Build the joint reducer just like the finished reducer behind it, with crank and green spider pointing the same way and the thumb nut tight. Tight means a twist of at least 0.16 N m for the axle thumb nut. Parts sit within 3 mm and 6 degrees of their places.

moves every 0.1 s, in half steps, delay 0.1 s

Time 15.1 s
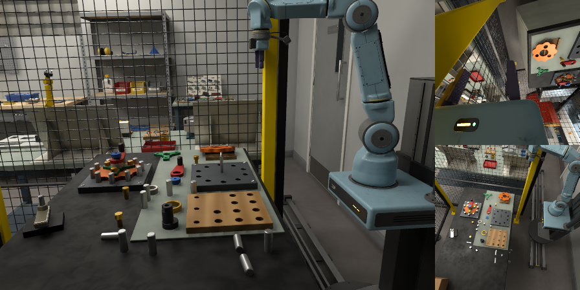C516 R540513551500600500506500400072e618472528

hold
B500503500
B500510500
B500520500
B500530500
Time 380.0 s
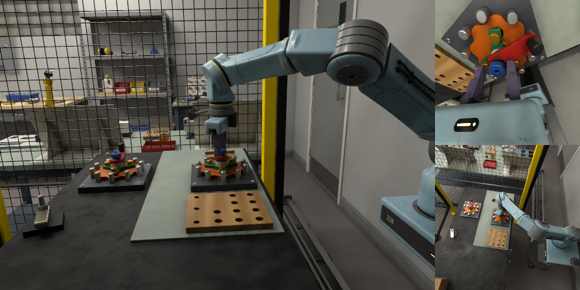C516 R501563454500600500518500598038e565501404

R490500499500430500500e504486520
R490500499500430500500
R491500497500430500500
R491498497500430500500
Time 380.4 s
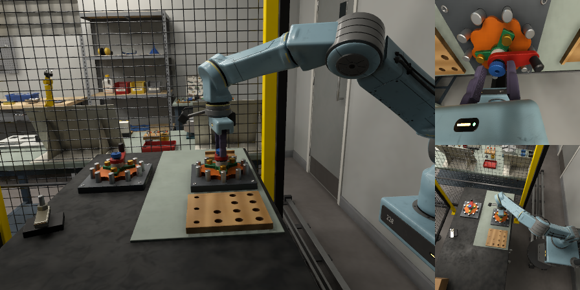C516 R499563453500600500466500594038e566497409

R491500495500428500500
R492500493500428500500
R494500492500430500500
R495500490498430499500
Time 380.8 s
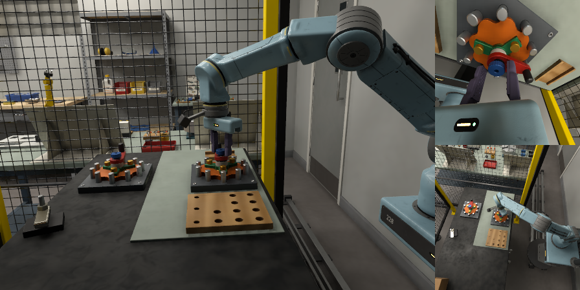C516 R498563452500600500422500563038e568494414

R493500489500430500500
R495500490500430500500
R498500489500430500500
R499500489500430500500
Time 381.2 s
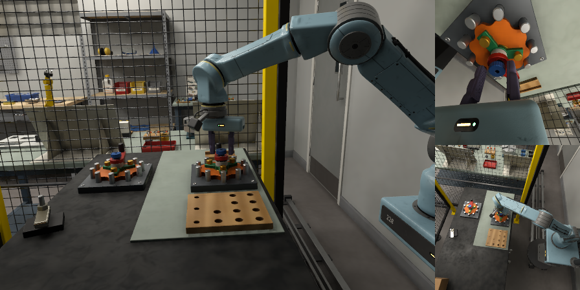C516 R497563450500600500401500515038e569491418

R501500490500428500500
R503500491500428500500
R503500491500430500500
R504500489500430500500
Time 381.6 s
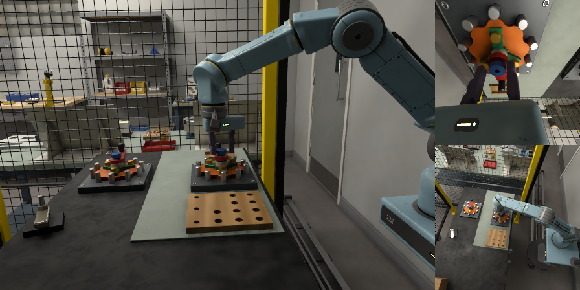C516 R497563447500600500408500462038e571489422

R508498490500430500500
R509498493500430500500
R508500494500430500500
R508500494500430500500
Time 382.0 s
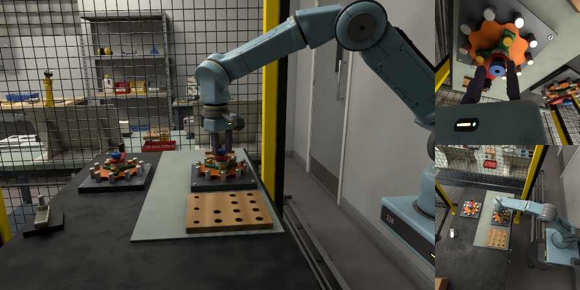C516 R499563446500600500440500420038e573486426

R510500495500430500500e509490510
R510500495500430500500
R510500497500430500500
R512500502500428500500
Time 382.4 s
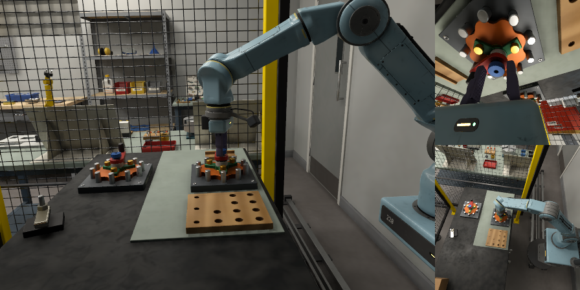C516 R501563445500600500489500401038e576483429

R512500502500430500500
R510500501500430500500
R511500504500430500500
R511500506500428500500
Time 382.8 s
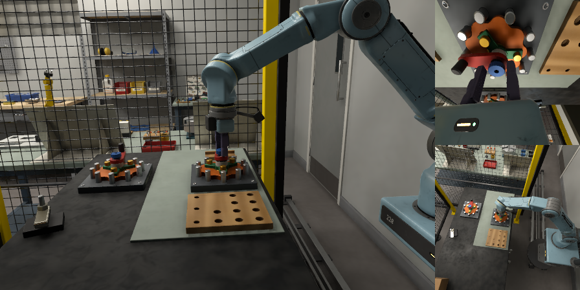C516 R503563445500600500541500409038e578481434

R508500507500428500500
R506500508500430500500
R506500508500430500500
R506498508500430500500
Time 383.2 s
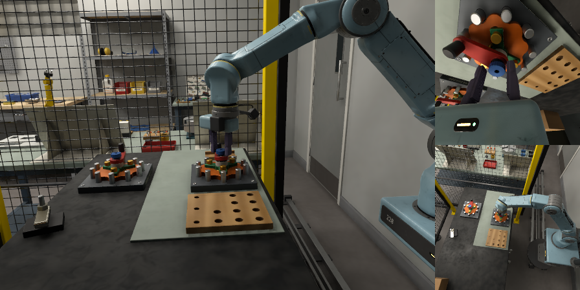C516 R505563447500600500582500443038e579480439

R505498510499430502500
R502500511499430502500
R502500511500430500500
R501502511500430500500
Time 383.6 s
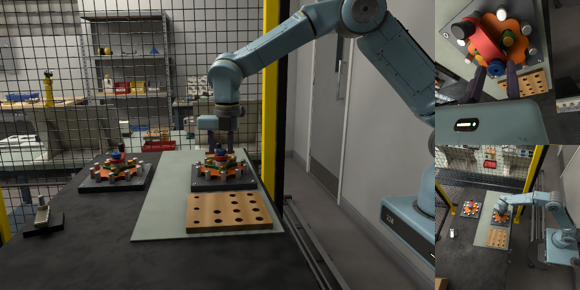C516 R506563449500600500600500493038e581480444

R499500510500430500500
R496500511500430500500
R495500509500438500500
R496500507500450500500
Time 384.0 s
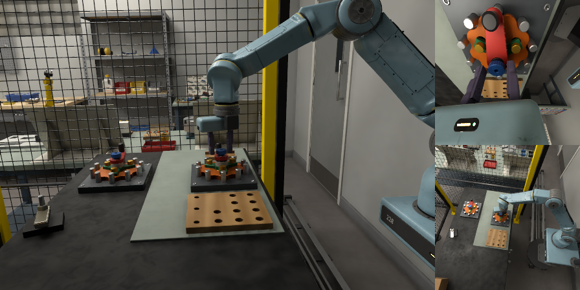C516 R505563451500600500591500542038e581481449

R497500503500466500500
R499500502500480500500
R499500502500490500500
hold
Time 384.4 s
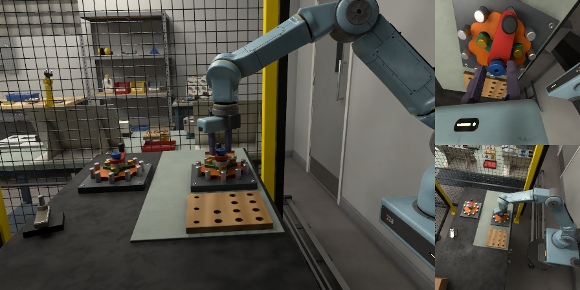C516 R505563452500600500581500558038e580481451

hold
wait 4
R499500497
R497502497
R497502497
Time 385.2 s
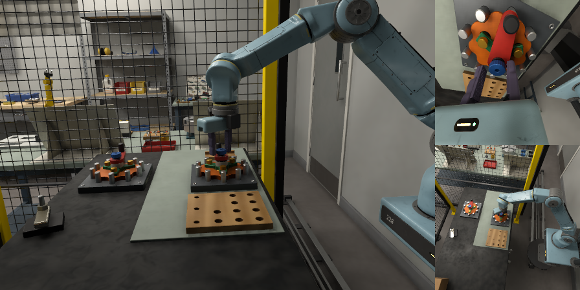C516 R504563451500600500581500558038e580482450

R496500499
hold
hold
R500500500500500500462
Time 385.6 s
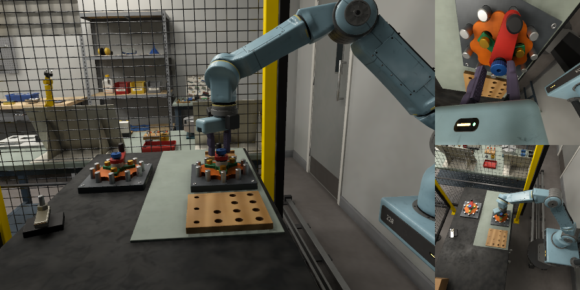C516 R504563451500600500581500558038e580482450

hold
hold
hold
hold
